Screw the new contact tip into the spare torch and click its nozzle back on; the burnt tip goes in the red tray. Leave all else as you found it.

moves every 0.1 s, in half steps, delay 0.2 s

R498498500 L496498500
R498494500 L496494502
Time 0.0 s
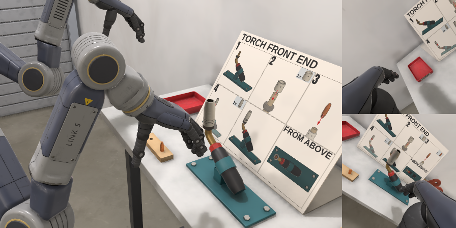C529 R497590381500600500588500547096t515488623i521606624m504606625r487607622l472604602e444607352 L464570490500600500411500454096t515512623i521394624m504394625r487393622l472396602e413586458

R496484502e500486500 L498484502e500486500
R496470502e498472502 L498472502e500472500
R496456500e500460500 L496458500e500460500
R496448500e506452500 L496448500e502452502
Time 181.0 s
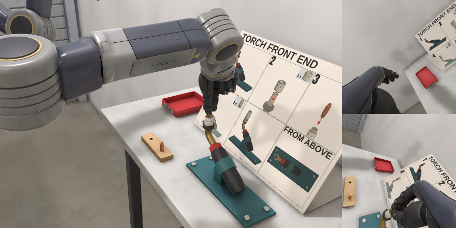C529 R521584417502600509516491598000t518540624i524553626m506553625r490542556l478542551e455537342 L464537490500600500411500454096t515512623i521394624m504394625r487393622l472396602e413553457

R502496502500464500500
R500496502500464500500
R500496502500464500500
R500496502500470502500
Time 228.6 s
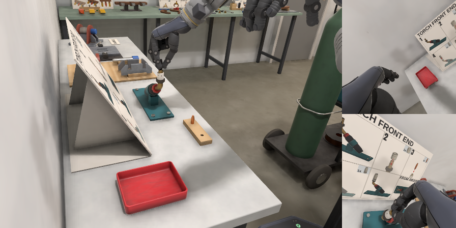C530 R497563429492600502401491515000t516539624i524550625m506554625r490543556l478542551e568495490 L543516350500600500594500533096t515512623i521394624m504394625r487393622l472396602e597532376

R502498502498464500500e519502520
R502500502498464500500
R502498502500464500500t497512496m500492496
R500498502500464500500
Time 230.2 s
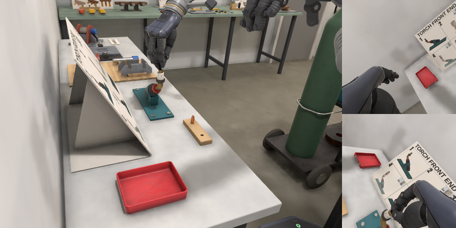C530 R496562430495600493442491419000t516540624i524550625m506555625r490543556l478542551e576512500 L543516350500600500594500533096t515512623i521394624m504394625r487393622l472396602e597532376

R500498500500464500500t501512495i498494497m500493496
R500496498500464500500
R502498498502464500500
R502498498502464500500
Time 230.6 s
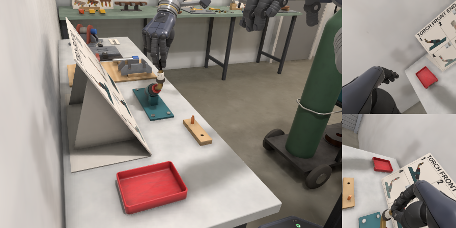C530 R496562430497600492464491407000t515540624i524549625m506555625r490543556l478542551e572516495 L543516350500600500594500533096t515512623i521394624m504394625r487393622l472396602e597532376

R502498500500464500500t500508498i499498500m499494498
R502498500500464500500t500505498i499499500m499495498
R504498499500466502500
R504498499500472502500t501507498i499498499m500493497e473486463
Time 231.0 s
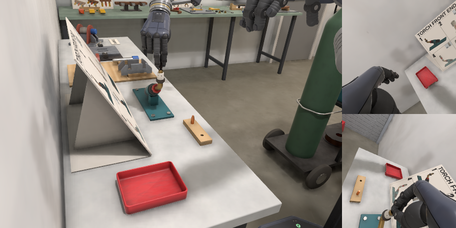C530 R496562430500600491491491401000t515542623i523547623m507555625r490543556l478542551e566517488 L543516350500600500594500533096t515512623i521394624m504394625r487393622l472396602e597532376

R502498500502480500500
R502498498502490500500
hold
R504498499500500500500t501507497i499497499
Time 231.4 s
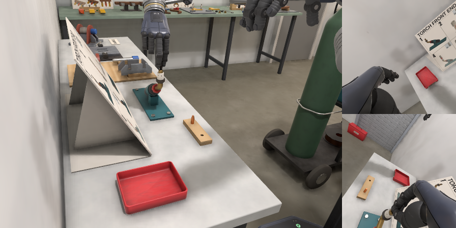C530 R496562431501600491516491402000t515542623i523548624m506556626r490543556l478542551e561515481 L543516350500600500594500533096t515512623i521394624m504394625r487393622l472396602e598532376

hold
hold
R504500497t501504499i499500500m500495498r500500502l500499501
R503502496t501498501i501506501m500499499r500499504l501499503
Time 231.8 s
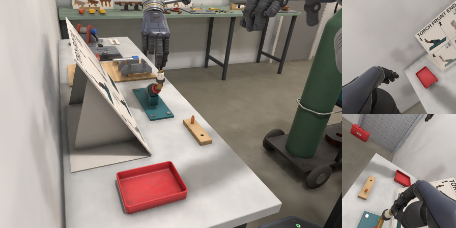C530 R496562431501600491517491402000t515543623i523548624m506556626r490543556l478542551e561515480 L543516350500600500594500533096t515512623i521394624m504394625r487393622l472396602e598532376

R505504493t501493501i502511501m500502499r500499506l501497506
Rt501493501i502512501m500503499r500499504l501498507
R505500491i501512501m500505500
Ri500510501m501506501r500500502
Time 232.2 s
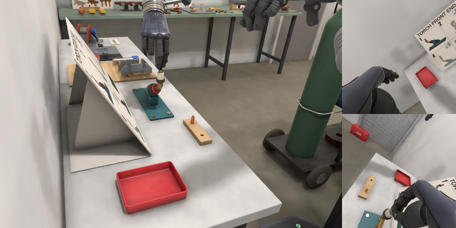C530 R496563431501600492517491402000t515540624i523549624m506555625r490542560l479540554e561515480 L543516351500600500594500533096t515512623i521394624m504394625r487393622l472396602e598532376

Rt500499500i499504501m501503501r500500502
Rt500501500i499499501m500500501r500500502l500500501
Ri500497500r500500502
Rm500498500
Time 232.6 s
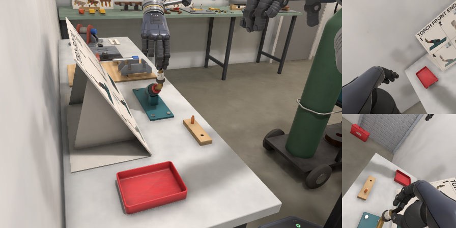C530 R496563430501600492517491402012t515534625i524562625m507560625r490541563l479539559e561515480 L543516350500600500594500533096t515512623i521394624m504394625r487393622l472396602e598532376

Rr500499501
Rr500499501
hold
hold
hold
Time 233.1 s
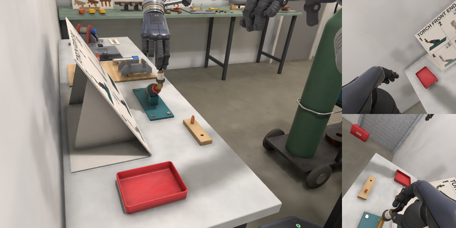C530 R496563430502600491517491402009t515535625i524559625m507558625r490540566l478539560e561515480 L543516350500600500594500533096t515512623i521394624m504394625r487393622l472396602e598532376

R504496499t500506500i500496500m500494500
R504494499
Rt500502500i500495500m500494500
R504496497t500500499i500495500m499499499
Ri500495500
Rt500509498i499500499m499496498
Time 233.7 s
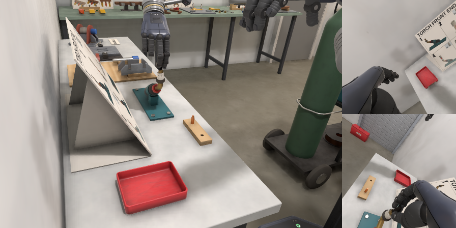C530 R496563430502600491517491402004t515537625i524555625m507555627r490540566l478539560e561515480 L543516350500600500594500533096t515512623i521394624m504394625r487393622l472396602e598532376

Rt500510498r500500498l501501498
Ri499500499m500496499r500500497l501500497
Rt501507498i499498499
Ri499497499r500500497l500500498
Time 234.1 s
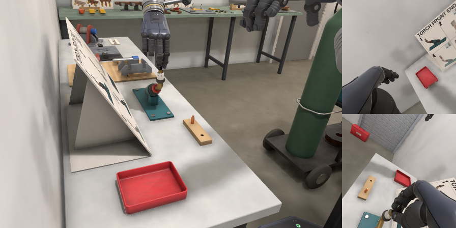C530 R496562430502600492517491402002t515537625i524554625m506553626r490540565l479539559e561515480 L543516350500600500594500533096t515512623i521394624m504394625r487393622l472396602e598532376

Rt500506498r500501498l500501498
hold
R504496497500496500500
R504494497500492500500
R504492497500490500500
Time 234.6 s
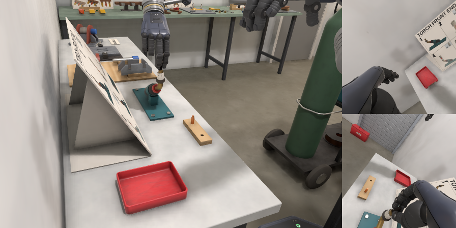C530 R496562430502600492517491402001t515538625i524555625m506553626r490541561l479540555e561515480 L543516350500600500594500533096t515512623i521394624m504394625r487393622l472396602e598532376

R506492497500490500500
R504490497t500508498m500496498r500500499l500500499
R504486499500496500500t500509498r500501498
R504488499t500508498
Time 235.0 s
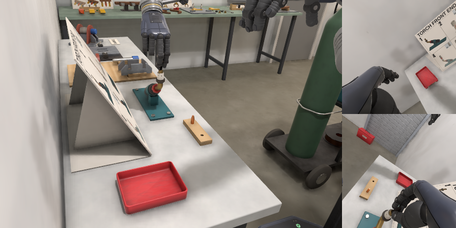C530 R496562430503600492524491403002t515537625i523555625m506553626r490541561l479540555e559514477 L543516350500600500594500533096t515512623i521394624m504394625r487393622l472396602e598532376

R504492499t500507498m500497498
hold
Rr500500501
hold
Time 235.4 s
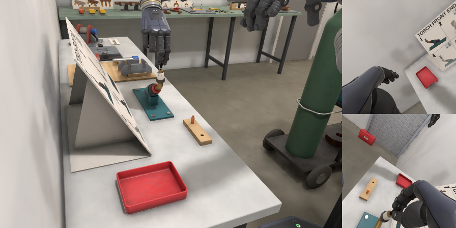C530 R496560430503600492525491404001t515538625i524555625m506553626r490542560l478540554e559513476 L543516350500600500594500533096t515512623i521394624m504394625r487393622l472396602e598532376

hold
R506486499
R506472497
R507464493500504502500
R508464485500510502500
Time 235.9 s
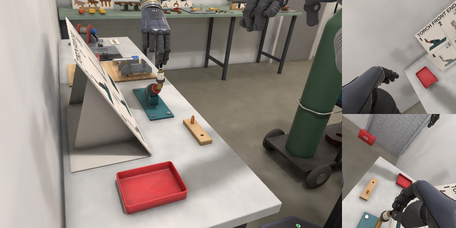C530 R496559430503600492525491404001t515538625i524555625m506553625r490542560l478540554e559513476 L543516350500600500594500533096t515512623i521394624m504394625r487393622l472396602e598532376

R512472472500518500500
R516486455500526500500e514498526
R519498443500530500500e516502526
R520504439500530500500e513504520
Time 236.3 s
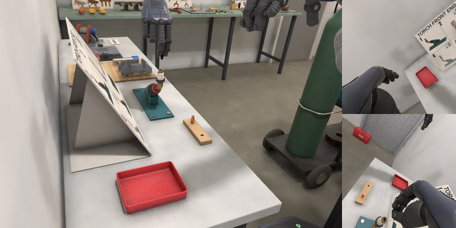C530 R497552427502600492518492402001t515538625i524555625m506553625r490542560l478540554e560511480 L543516350500600500594500533096t515512623i521394624m504394625r487393622l472396602e598532376

R520508437498530500500t499507498
R518508437498530500500t499508497m500496498
R518506437498530500500r500500499
R516508439500532502500e498490498
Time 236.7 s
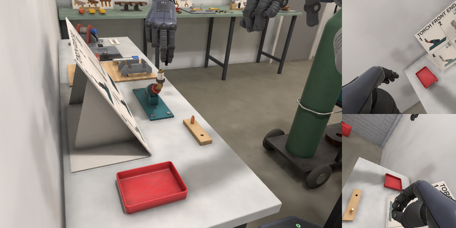C530 R500553416500600492498492400001t515538625i524555625m506553625r490542560l478540554e564511485 L543516350500600500594500533096t515512623i521394624m504394625r487393622l472396602e597532376

R512510440500532502500m499495498l500500499e493482491
R510510440498530500500m499496498e488480483
R506512439498530500500m499495498
R502514437500530502500t500507498m500496498
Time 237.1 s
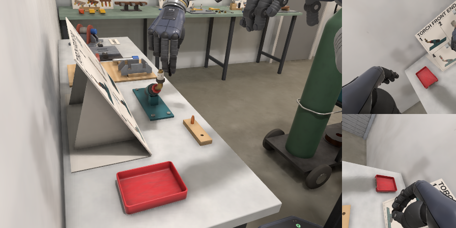C530 R503555401497600492472492404001t515538625i524555625m506553625r490542560l478540554e564509485 L543516350500600500594500533096t515512623i521394624m504394625r487393622l472396602e598532376

R502514437500532500500i500498500m500497499l501500501
R504516437500532500500
R503518435500530502500t500508498i500497499m500496498e476460443
R502520435500530502500
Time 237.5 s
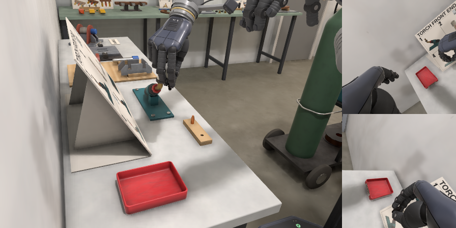C530 R503559387496600493451492413001t515538625i524555625m506553625r490542559l478540554e560504479 L543516350500600500594500533096t515512623i521394624m504394625r487393622l472396602e598532376

R500518437498532500500l500500499
R500518439498532500500
R500520441500532500500
R503522443500532500500t500507498e486496421
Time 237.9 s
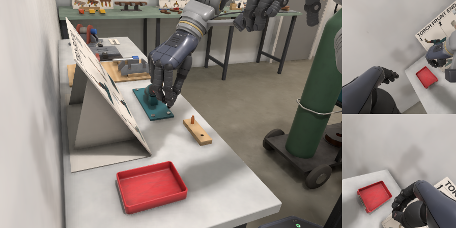C530 R503563375494600494435492425000t515539625i524555625m506553626r490542560l479540554e555496466 L543516350500600500594500533096t515512623i521394624m504394625r487393622l472396602e597532376

R503528445500530502500
R501532447500526502500t500508498
R500538456500516500500t500507498
R498542468
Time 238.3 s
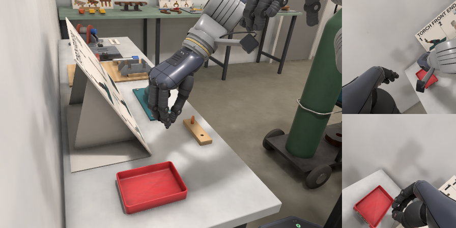C530 R503568363493600495419492442000t515539625i524555625m506553626r490542559l479540553e552496450 L543516350500600500594500533096t515512623i521394624m504394625r487393622l472396602e597532376

R497542478t500506498i499498500l500500501
R498538484e501524476
R501530490i499498499m500497499r500500501
R503522494
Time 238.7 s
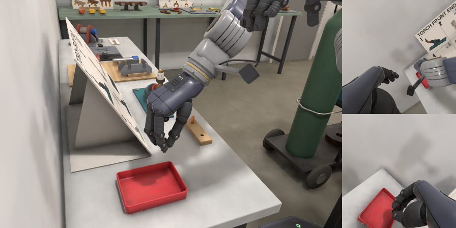C530 R502578353493600496414492450000t515539625i524555626m506553626r490542559l479540554e551503440 L543516350500600500594500533096t515512623i521394624m504394625r487393622l472396602e597532376

R502512498
hold
hold
hold
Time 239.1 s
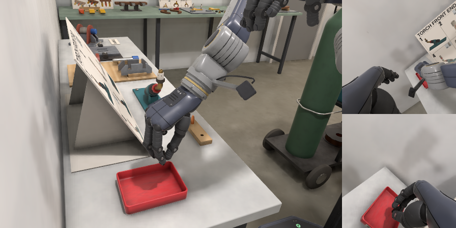C530 R501584352492600496414491450001t515539625i524556625m506554626r490542560l478540554e551506437 L543516350500600500594500533096t515512623i521394624m504394625r487393622l472396602e597532376

hold
hold
R502498500
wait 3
R500506500
R496514499
R494520499
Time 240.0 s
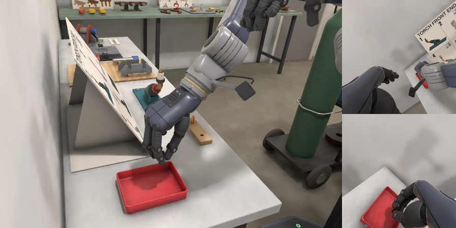C530 R501584352492600496414491450001t515539625i524556625m506554626r490542560l478540554e551506437 L543516350500600500594500533096t515512623i521394624m504394625r487393622l472396602e597532376

R494522497
R492526497
R493526495
R496526497e504516485
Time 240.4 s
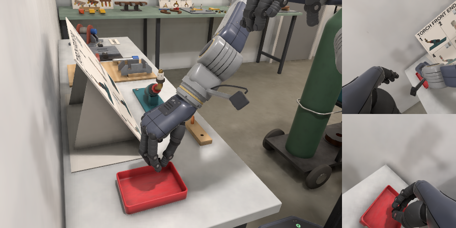C530 R499589352493600496414492450001t515539625i524556625m506554626r490542560l478540554e551509436 L543516350500600500594500533096t515512623i521394624m504394625r487393622l472396602e597532376

R496526499
R496524501
R500522498
R502514498
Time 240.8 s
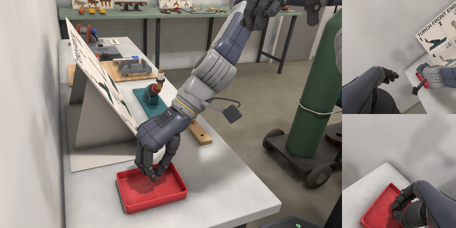C530 R497595351493600496414492450001t515539625i524556625m506554626r490542560l478540554e552513433 L543516350500600500594500533096t515512623i521394624m504394625r487393622l472396602e597532376

R504508499
R502502502
hold
hold
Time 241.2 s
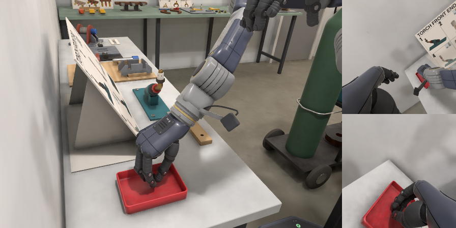C530 R497598351493600496414491450001t515539625i524556625m506554626r490542560l478540554e553516432 L543516350500600500594500533096t515512623i521394624m504394625r487393622l472396602e598532376

hold
Rt500503499i500499500m500498499
R504498499t499500500i500499500m500499500
Rt500498500i500502500m500502500
Rt500497500i500503500m500503500
Rt500496500i500505500m500504500
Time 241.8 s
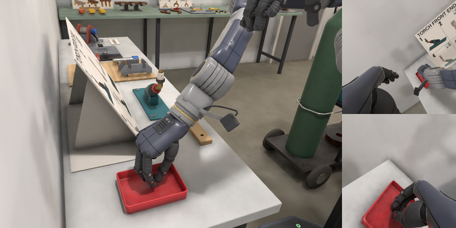C530 R497598351492600496414491450002t515538625i524556626m506554626r490542560l478540554e553516432 L543516350500600500594500533096t515512623i521394624m504394625r487393622l472396602e597532376

Rt500493500i500508500m500509500r500500501l500500501
Rt500492500m500509500r500499503l500499502
Rt500494499m500507499r500498503l500499504
Ri499501500r500498503
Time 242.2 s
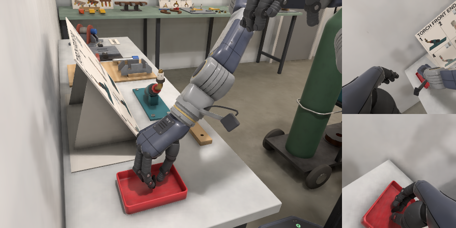C530 R497598351492600496414491450011t515534625i524561626m506559626r490542560l478540555e553516432 L543516350500600500594500533096t515512623i521394624m504394625r487393622l472396602e597532376

Rr500500502
Rr500500502l501500502
hold
hold
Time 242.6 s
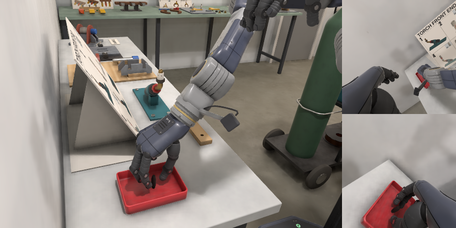C530 R497598351492600496414491450023t515528624i523565626m506566625r490540565l478539559e553516432 L543516350500600500594500533096t515512623i521394624m504394625r487393622l472396602e597532376

hold
R502496500
R502490502
R504482501
R504478499
R504476499
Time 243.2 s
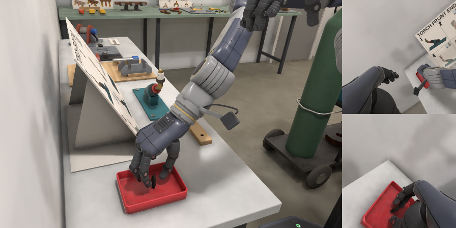C530 R497597351492600496414491450023t515528624i523565626m506566625r490540566l479539560e552516432 L543516350500600500594500533096t515512623i521394624m504394625r487393622l472396602e597532376

R506476499
R506480499
hold
hold
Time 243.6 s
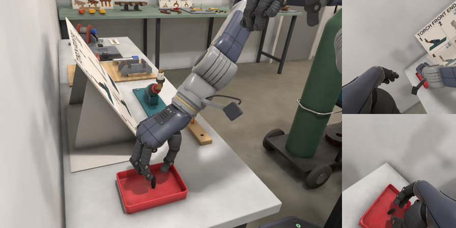C530 R497593351492600496414491450023t515528624i523565626m506566625r490540566l479539560e552513433 L543516350500600500594500533096t515512623i521394624m504394625r487393622l472396602e597532376

hold
R505484505e498488502
R508470511500502500500e497476510
R509460519e497470521
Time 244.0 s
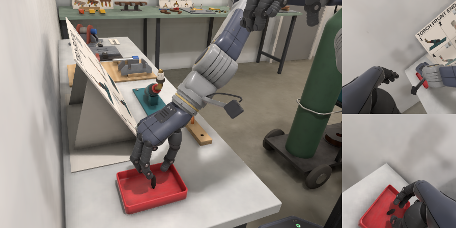C530 R498592351493600496414491450023t515528624i523565626m506566625r490540566l479539560e552513434 L543516350500600500594500533096t515512623i521394624m504394625r487393622l472396602e597532376

R512458527500504500500
R517466540
R525478551500504500500
R528486559500504500500
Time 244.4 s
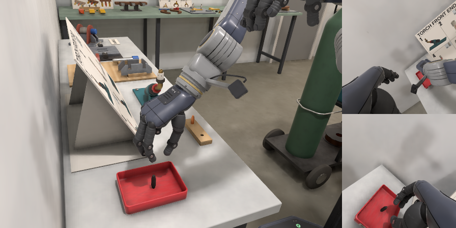C530 R499583356492600496412491452023t515528624i523565626m506566625r490540566l479539560e551506439 L543516350500600500594500533096t515512623i521394624m504394625r487393622l472396602e597532376

R528492563500504500500e505478554
R531496565500504500500
R531498565502504500500
R527498563502504500500
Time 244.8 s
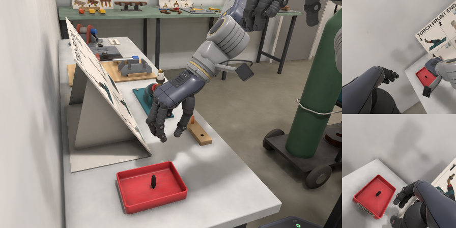C530 R505581369491600496411490455023t515528624i523565626m506566625r490540566l479539560e552501451 L543516350500600500594500533096t515512623i521394624m504394625r487393622l472396602e597532376

R524496561500504500500e515486552
R526498561500506498500
R528498563
R531498565502504500500
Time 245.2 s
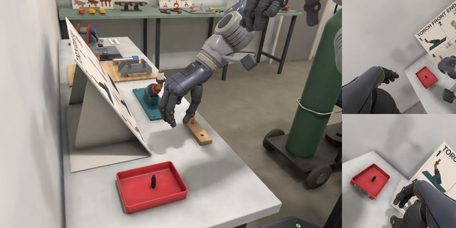C530 R509580382491600496410490458023t515528624i523565626m506566625r490540566l479539560e555498464 L543516350500600500594500533096t515512623i521394624m504394625r487393622l472396602e597532376

R533498564502504500500e525488553
R528498561500504500500e527486549
R524500557500504500500
R523508551500504500500
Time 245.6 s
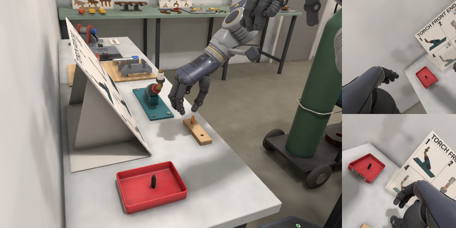C530 R515580396492600497408491461023t515528624i523565626m506566625r490540566l479539560e560496477 L543516350500600500594500533096t515512623i521394624m504394625r487393622l472396602e597532376

R520516546502504500500
R517522538502504500500
R514526528
R511528519500502500500
